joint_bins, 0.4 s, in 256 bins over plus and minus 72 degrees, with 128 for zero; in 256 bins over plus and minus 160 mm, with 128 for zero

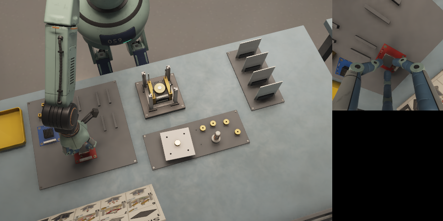R joints 23 39 87 4 48 -26, 502 -223 47, -1 0 -100, 100 0 -1, 26, tips 0 -21 147, 18 10 147, -18 10 147. Torso joints 280. Base. Camera 934 -64 1136, -39 12 -91, 29 96 0

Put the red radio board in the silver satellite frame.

129 129 129 129 125 127 100 128 116 128 139 134 128 117 134 128 128 128 128 128
